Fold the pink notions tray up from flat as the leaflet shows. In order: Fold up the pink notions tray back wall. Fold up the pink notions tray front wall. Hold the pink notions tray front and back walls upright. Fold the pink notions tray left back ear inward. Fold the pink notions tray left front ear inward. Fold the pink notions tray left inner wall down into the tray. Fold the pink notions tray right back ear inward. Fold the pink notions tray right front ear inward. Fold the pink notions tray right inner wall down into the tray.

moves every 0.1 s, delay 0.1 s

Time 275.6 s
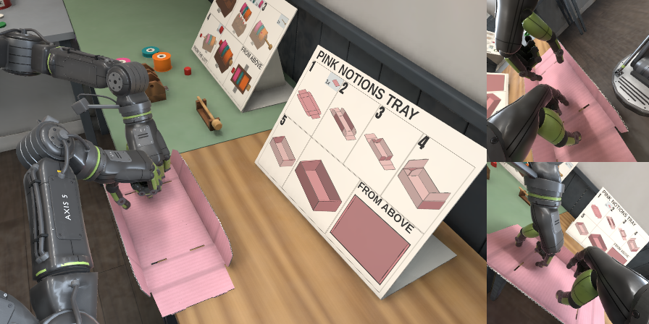C539 R448642399512599507583486554032t515514624i515579626m506543574r490540566l478539559e442627313 L444656424494599512459486590040t515492624i515418626m506456574r490460566l478461560e373607474

Rt500499500i500502499 Li498485499
Rt500490501i500513498m499503509r500500503
Rt497472498i502531493m498518530r498505523l501498510 Li498484498
Rt500459489i505540487m498558540r495534545l498514537
Rt500462483i506535484m499580524r495574540l493554543 Li498483498
Rt499475484i504522487m500565505r499580518l489583515 Li498483498
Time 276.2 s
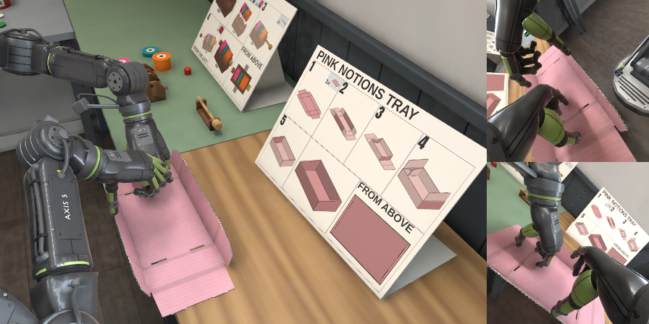C539 R448642400512599507583486554096t514482620i518614617m504576613r488555602l478542585e442627313 L444657424494599513460486590041t515492624i515417625m506456574r490460566l478461560e373607475

Rt501488490m500533494r501552497l491568493 Li498483498
Rm500513495r502525490l497535482 Li498482498
Rr501511493l500512488
Ri502494506m500494507r498498504 Li498482499
Rm500498505r496503500l501503496 Li498481499
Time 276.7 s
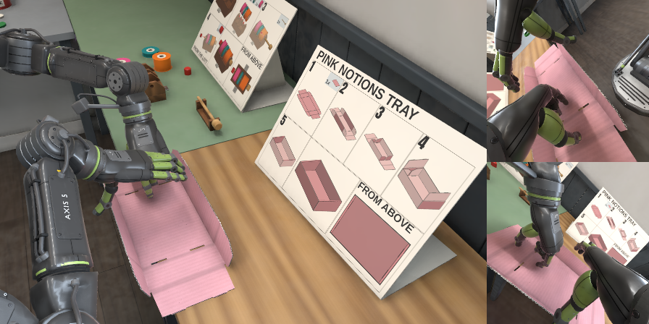C539 R448642400512599507583486554096t515464607i521629607m504630609r488629606l469623586e442627313 L444657425494599513460486590041t515492624i515416625m506456574r490460566l478461560e373607475

Ri502486508m500499504r496503500
Ri500483508m500506499r498508496
Ri500483507m500506499r499506497 Li498480497
Ri499486506m500506499r499506497
Ri499486505m500506499r499505497 Li498479496
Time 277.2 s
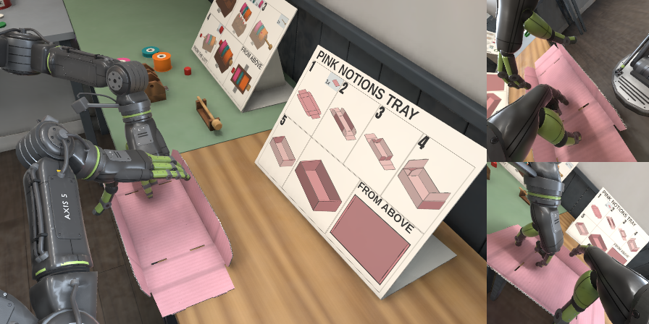C539 R448642400512599507583486554096t515464607i523608619m504632614r483634605l469625584e442627313 L444656425494599512460486590041t515492624i515416626m506456574r490460566l478461560e373607475

Ri499486504m500506499r499505496
Ri499485503m500506498r500505496
Ri499485502m500506497r500505496 Li497479496
Ri499488501m500507496
Ri500492501r500503498 Li497479496
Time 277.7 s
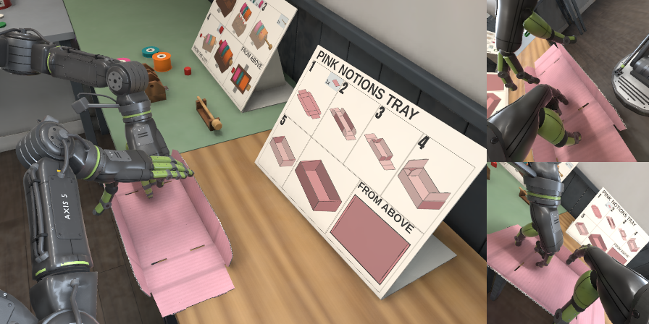C539 R448642400512599507583486554096t515464607i521586625m504641611r483643599l469625584e442627313 L444656425494599513460486590042t515492624i515415625m506456574r490460566l478461560e373607475

Rm500505496
Rm501505496
Li500486498
R504505497501499500500m500503498 Li500487499
R508512494501497499500m500503498 Li500488499
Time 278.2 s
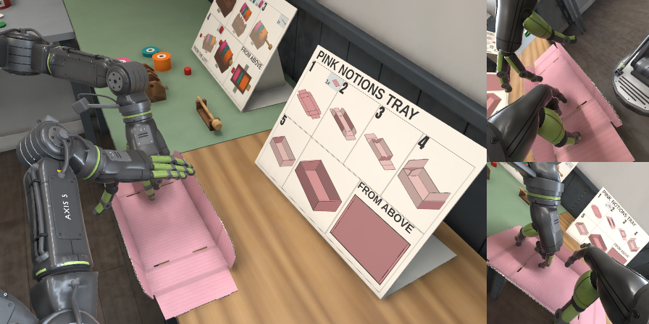C539 R448642400512599507583486554096t515464607i521580626m505650605r483645598l469625584e442627313 L444657425495599512459487590045t515492624i514409624m506456574r490460566l478461560e373607475

R508517494501497498500m500503498 Li500489499
R505517497502498498500 Li501490499
R506512501501499500500m500501499 Li501490499
R508507503499500502500 Li501491499
R509504504499500503500
